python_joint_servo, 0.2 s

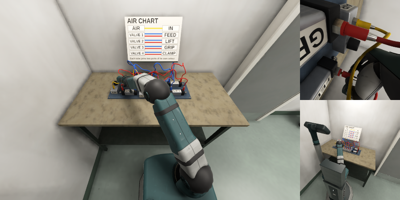R joints -31 48 77 -13 -72, 754 393 930, 87 -14 -47, 16 99 1, 0, tips 16 36 106, 18 57 108, 6 45 62. Torso joints 524. Base. Head 0 49. Camera 17 172 1474, 66 0 -75, -1 -100 0
arm.servo_j([-0.549, 0.832, 1.337, -0.221, -1.254])
arm.gripper.move(0.000)
arm.move_thumb(0.016, 0.036, 0.106)
arm.move_index(0.018, 0.057, 0.108)
arm.move_middle(0.006, 0.045, 0.062)
torso.move(0.524)
base.move(0.000, 0.000, 0.000)
head.move(-0.007, 0.849)

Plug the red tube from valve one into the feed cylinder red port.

arm.servo_j([-0.543, 0.847, 1.351, -0.244, -1.260])
arm.move_thumb(0.020, 0.057, 0.092)
arm.move_index(0.024, 0.036, 0.092)
base.move(0.000, 0.000, -0.001)
head.move(-0.008, 0.849)
